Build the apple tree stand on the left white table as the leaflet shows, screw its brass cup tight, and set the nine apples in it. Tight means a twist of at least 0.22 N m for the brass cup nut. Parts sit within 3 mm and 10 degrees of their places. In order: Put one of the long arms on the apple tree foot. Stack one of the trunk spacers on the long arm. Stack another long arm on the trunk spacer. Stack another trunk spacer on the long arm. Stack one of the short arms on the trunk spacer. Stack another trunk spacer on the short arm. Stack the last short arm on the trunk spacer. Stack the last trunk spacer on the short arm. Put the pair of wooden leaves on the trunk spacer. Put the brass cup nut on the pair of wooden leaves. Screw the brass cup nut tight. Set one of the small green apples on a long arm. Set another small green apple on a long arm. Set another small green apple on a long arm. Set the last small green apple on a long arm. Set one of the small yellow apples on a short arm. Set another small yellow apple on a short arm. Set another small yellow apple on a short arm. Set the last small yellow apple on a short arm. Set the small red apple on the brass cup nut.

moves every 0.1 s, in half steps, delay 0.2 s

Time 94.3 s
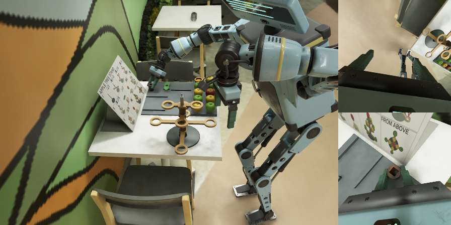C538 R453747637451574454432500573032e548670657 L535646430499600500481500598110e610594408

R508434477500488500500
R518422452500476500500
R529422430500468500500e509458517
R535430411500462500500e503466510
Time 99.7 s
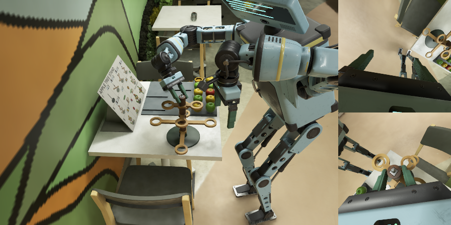C538 R504695521545574450425500433046e518653615 L535646430499600500481500598110e610594408

R500500500
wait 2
R489486511
R476474528500502500510
R466474557500508500500e509482539
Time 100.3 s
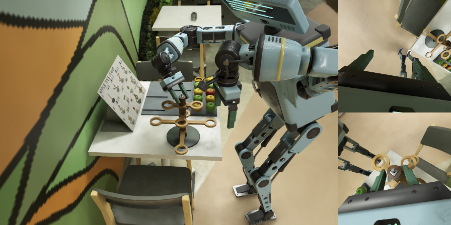C538 R504694521545574450425500433047e518653615 L535646430499600500481500598110e610594408

R464488583500512500500e519488563
R470510601500518500500e530502582
R478530608500522500500e541512591
R483544612500522500500e547516589
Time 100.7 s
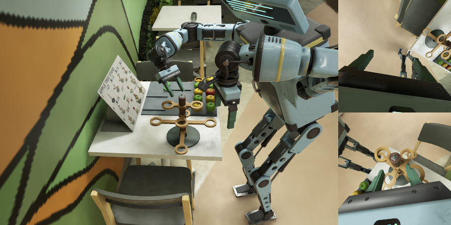C538 R497690536541574447421500439057e522651628 L535646430499600500481500598110e610594408

R484546610500522500500e550516580
R486550607500522500500e552514572
R484550608500522500500
R484550610500522498500
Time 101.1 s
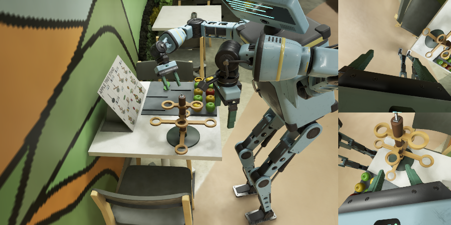C538 R493698557532574441412500452057e531654643 L535646430499600500481500598110e610594408

R484548610500522500500
R484548610502522500500
R482548610502522500500
R482548610500522500500
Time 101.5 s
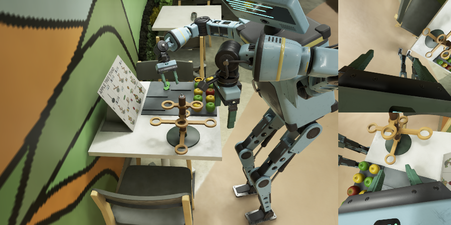C538 R490711585520574436405500470057e545657658 L535646430499600500481500598110e610594408

R484548610500522500500e534500525
R484548610500524500500
R482546610500524500500
R484550610502522500500
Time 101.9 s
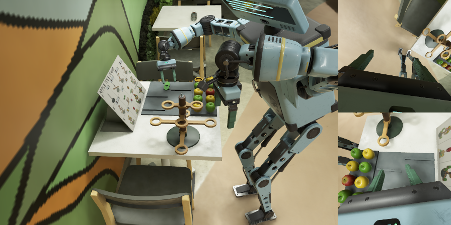C538 R486721609509574433401500487057e553658664 L535646430499600500481500598110e610594408

R486552607502522500500
R487556597502520500500
R488558581500518500500
R492552551500512500500
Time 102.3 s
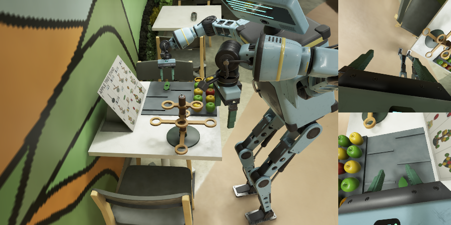C538 R483732634497574433400500504057e554662664 L535646430499600500481500598110e610594408

R496540524502508500500
R499522508
hold
hold
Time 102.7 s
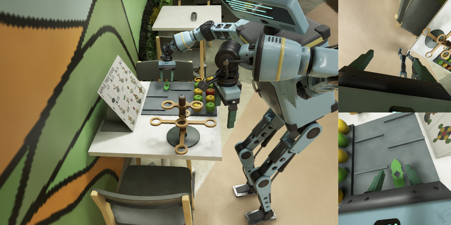C538 R482742643492574433401500512057e552667661 L535646430499600500481500598110e610594408

hold
hold
R498516498
R496532498500498500500
R496538498
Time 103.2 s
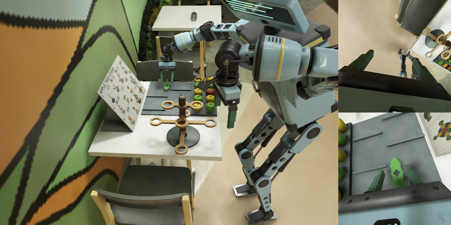C538 R481744644492574434401500513057e552668661 L535646430499600500481500598110e610594409

R498532498
R500518498
R500506500
hold
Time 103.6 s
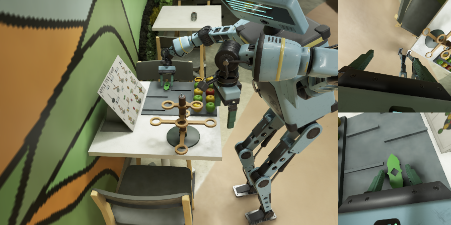C538 R481750643493574433401500512057e548673656 L535646430499600500481500598110e610594408

R500500500500500500460
R500500500500500500460
R500500500500500500460
R500500500500500500460
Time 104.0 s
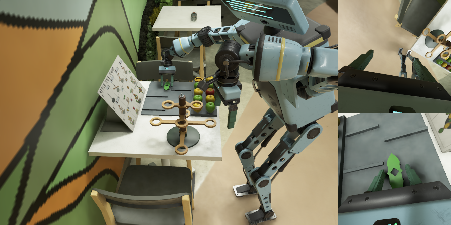C538 R481750643492574433401500512049e548673656 L535646430499600500481500598110e610594409

R500500500500500500490
R500500500500500500490
R500500500500500500490
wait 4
R500478500
R502456496
R506436477500494500500e523450532
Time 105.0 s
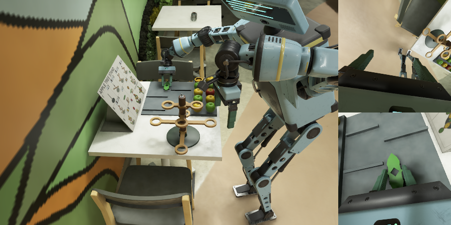C538 R481749643493574433401500512041e549672657 L535646430499600500481500598110e610594408

R514424453500488500500e525444534
R523424430500484500500
R527432412498480500500
R529438402498478500500
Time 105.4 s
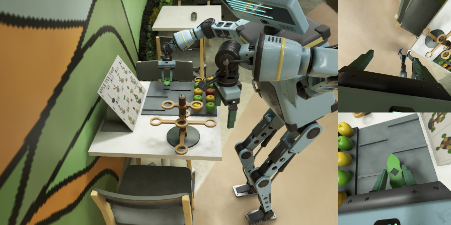C538 R484733634497575434400500504041e555661665 L535646430499600500481500598110e610594409

R530442399498480500500
R530442399498480500500
R529442402500480498500
R528444400500480498500
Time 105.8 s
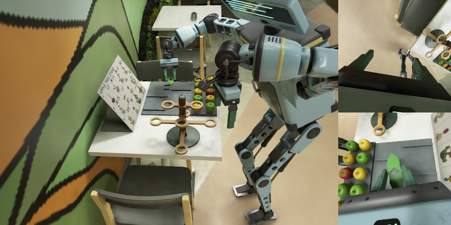C538 R490720611507574434401499488041e557657667 L535646430499600500481500598110e610594409

R530444399498478500500e473486484
R530446399498478500500
R528444400500480500500
R530446399500480498500
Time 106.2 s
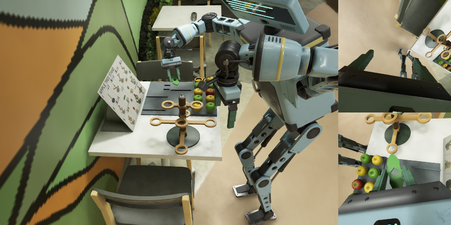C538 R496709592517574435403500474041e553655665 L535646430499600500481500598110e610594409

R531444401498480500500
R531444401498480500500
R529444402500480500500e446482448
R528446400500480500500e443478440
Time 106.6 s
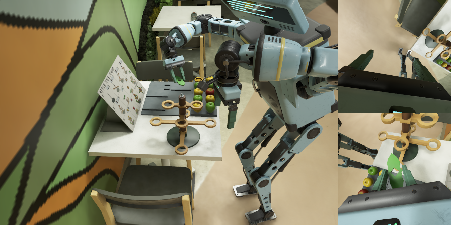C538 R504696567528574439409500458041e541653655 L535646430499600500481500598110e610594409

R526450400500480500500e443482432
R521458404500482500500e446486426
R511464413498486500500e454486427
R503480434498490500500
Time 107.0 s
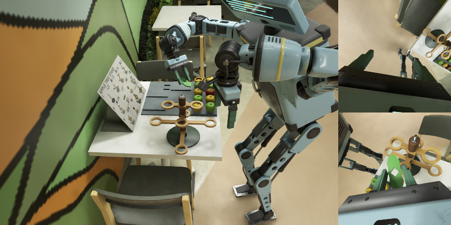C538 R509685545537575445417500445041e529649640 L535646430499600500481500598110e610594409

R497496456
R496498478
R500500494500500500500
hold
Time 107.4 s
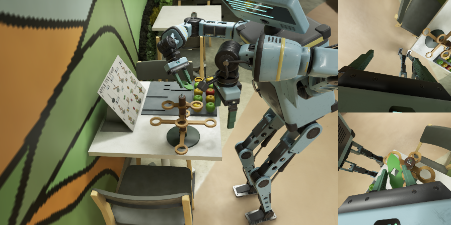C538 R509682534539574446419500441041e524648631 L535646430499600500481500598110e610594408

hold
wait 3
R493500485
R485502465
R478504448
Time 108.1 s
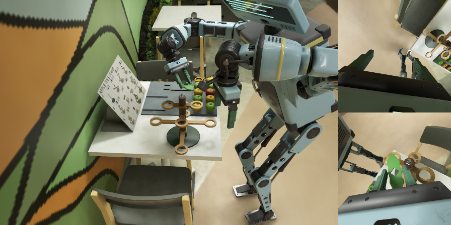C538 R509682534539574446419500441041e523648629 L535646430499600500481500598110e610594408

R476508444
R483520459
R492530481
R498528494
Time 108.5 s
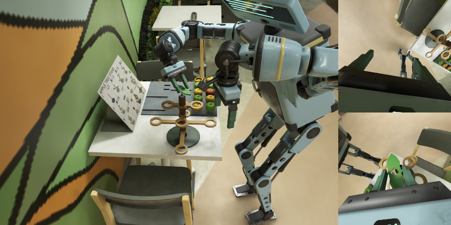C538 R504684523540574446420500441041e519649619 L535646429499600500481500598110e610594408

R500520498
R500512500
hold
hold
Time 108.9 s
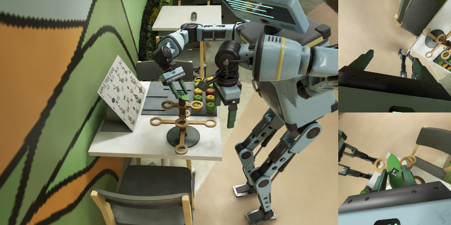C538 R504689521539574446419500441041e519651618 L535646430499600500481500598110e610594409

R500504500500498500517
hold
hold
hold
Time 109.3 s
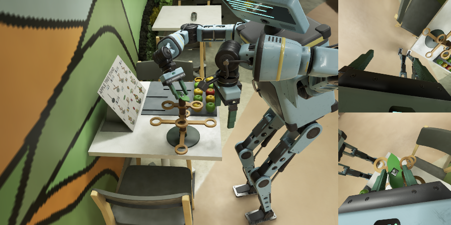C538 R504690521540574446420500440057e519652618 L535646430499600500481500598110e610594408

hold
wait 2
R491486513
R482474529500502500514
R478470556504502504500e509474533
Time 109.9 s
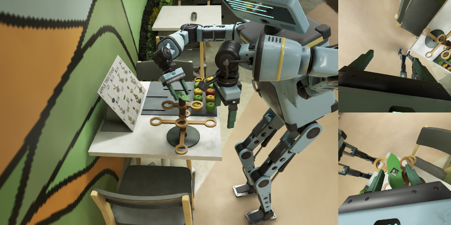C538 R503689522540574446420500440058e519651618 L535646430499600500481500598110e610594408

R482476580508500505500e516472549
R496494599511500507500e527482568
R512516609513500509500e536490579
R523532613515498511500
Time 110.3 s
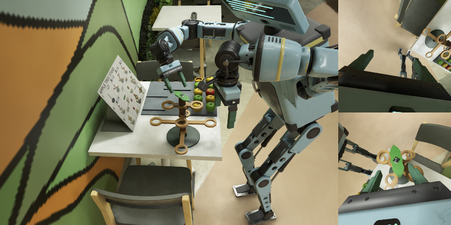C538 R499683536537578449419500441072e523646629 L535646430499600500481500598110e610594408

R528536608515498511500
R530538606515498511500
R534544606517498511500
R534546604515500511500
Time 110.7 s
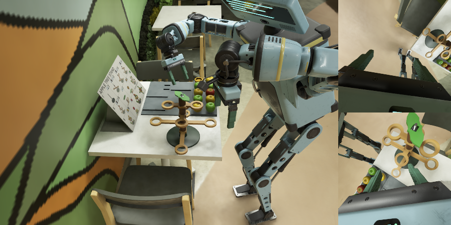C538 R504689557531584457419499441072e531646644 L535646430499600500481500598110e610594408

R534546602515500509500
R534546602515498509500
R536546602515498511500
R536548602515498511500
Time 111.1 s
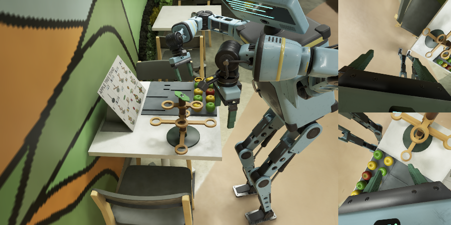C538 R512699580524591467420499440072e545648659 L535646430499600500481500598110e610594408

R536548602515498511500
R536546602515500509500
R536546600515500509500
R536548600515498511500
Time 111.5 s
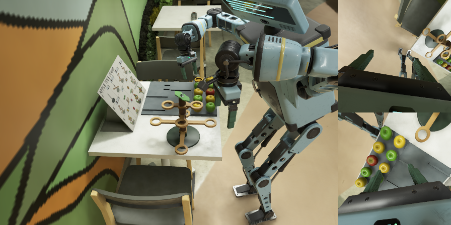C538 R521711606516596479421499439072e568649673 L535646430499600500481500598110e610594408

R534550600515498511500
R534550600515500511500e579494516 Le498500500
R534552598515500511500e575496512
R529556584513500511500
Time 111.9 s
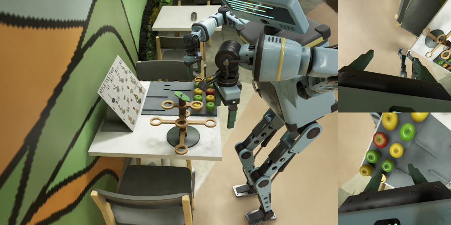C538 R529722628508599490421500439072e586647678 L535646430499600500481500598110e610594408

R523558568511500509500
R515548545508500505500
R508536521
R503520508
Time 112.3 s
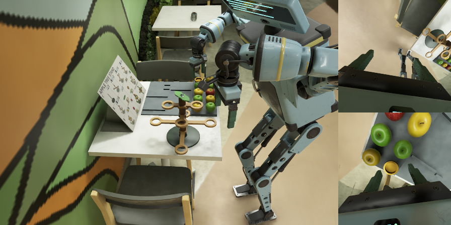C538 R534733644501600498421500439072e595646679 L535646430499600500481500598110e610594408

hold
hold
hold
hold
R498514500
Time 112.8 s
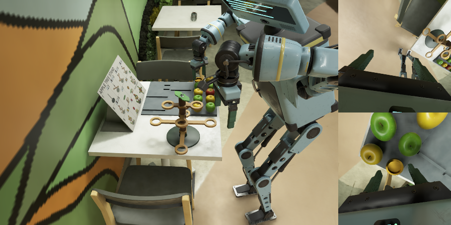C538 R535738647500600500421500439072e594646679 L535646430499600500481500598110e610594408

R498526502
R500534502
R500534502
R500530500
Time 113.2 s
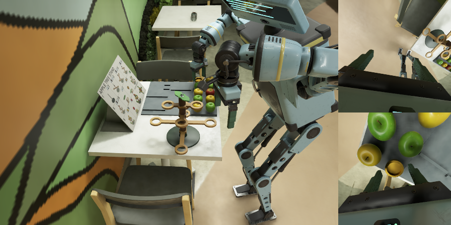C538 R535743648500600500421500439072e592647678 L535646430499600500481500598110e610594408

R500524500
R500514500
hold
hold
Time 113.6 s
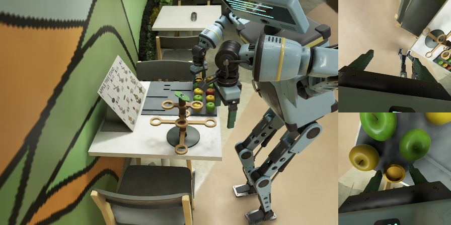C538 R535748648500600500421500439072e588648678 L535646430499600500481500598110e610594408

R500498500500500502460
R500500500500500502460
R500500500500500500460
R500500500500498500460
R500500500500498500490
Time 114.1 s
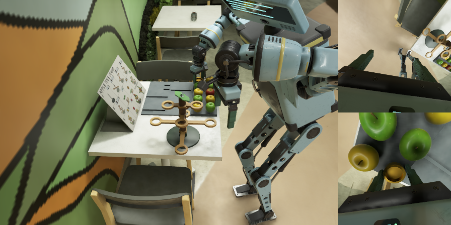C538 R535748648500600500421500439053e589648678 L535646430499600500481500598110e610594408

R500500500500500500490
R500500500500502500490
hold
hold
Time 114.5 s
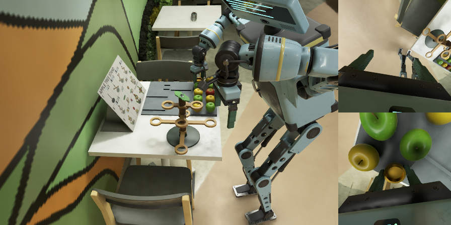C538 R535748648500600500421500439053e589648678 L535646430499600500481500598110e610594408

hold
hold
R500480500
R500458496500496500500
R492438477500486500500e520498502
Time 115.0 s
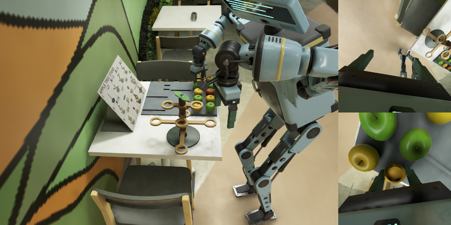C538 R535748648500600500421500439053e589648678 L535646430499600500481500598110e610594408

R486428455500476498500e504504500
R479430429500468498500
R475438412500462500500
R472444402500460500500
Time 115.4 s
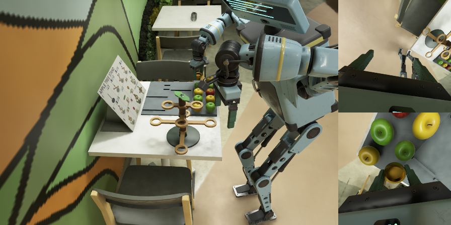C538 R532732638500600500432500426053e590647678 L535646430499600500481500598110e610594408

R472448400500460500500
R472450402500460500500
R474450402500460500500
R474450400500460500500
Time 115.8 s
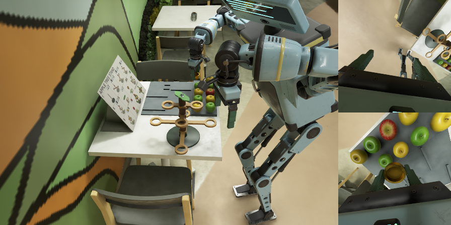C538 R526720616500600500458500409053e573649675 L535646430499600500481500598110e610594408

R472450400498460500500e400492448
R472450400498460500500e403486441
R472448400500460500500
R474450400500460500500
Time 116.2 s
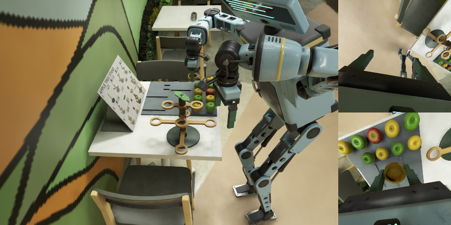C538 R520709594500600500488500401053e551648664 L535646430499600499481500598110e610594408

R474450402500460500500
R474448400498460500500
R474448400498462500500e435470413
R474450402500462500500
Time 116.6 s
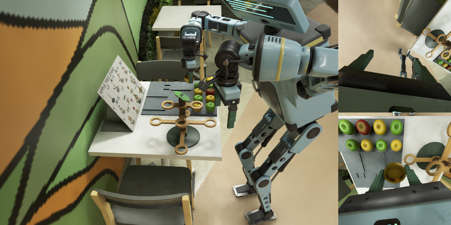C538 R514697572500600500519500402053e533645646 L535646430499600499481500598110e610594408

R472450402500460500500
R472450400500460500500
R474450400500460500500
R474452398498460502500
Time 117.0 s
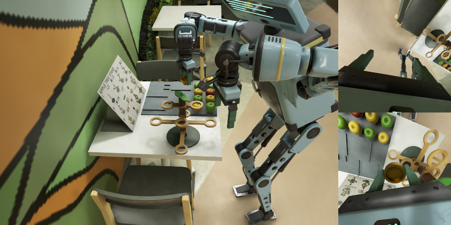C538 R508686550501600501548500412053e521639624 L535646430499600499481500598110e610594408

R474456400498460502500e482474399
R475460406498464500500e491474406
R477468415500470500500
R483482437500480502500
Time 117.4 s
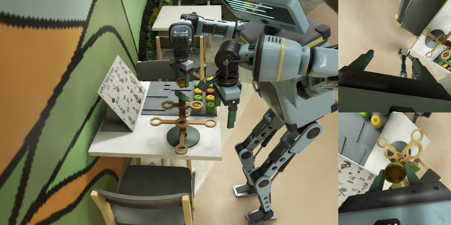C538 R502676528501600500572499431053e517633602 L535646430499600499481500598110e610594408

R489496459498490502500
R493500483498496502500
R498500496
hold
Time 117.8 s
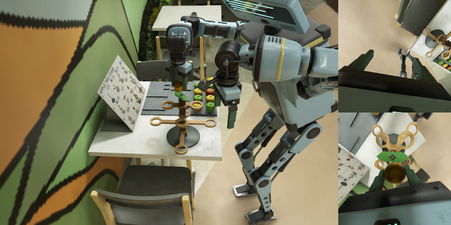C538 R500674517500600500579500439053e517632591 L535646430499600500481500598110e610594408

hold
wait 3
R509512513
R516526525
R516536525
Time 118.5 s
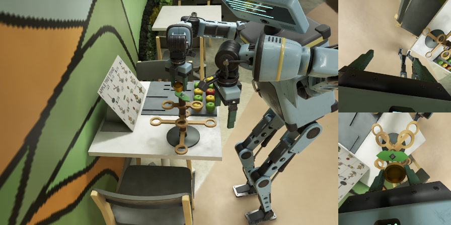C538 R500674518500600500579500439053e517632593 L535646430499600500481500598110e610594408

R512538519
R507532510
R502522502
R500512500
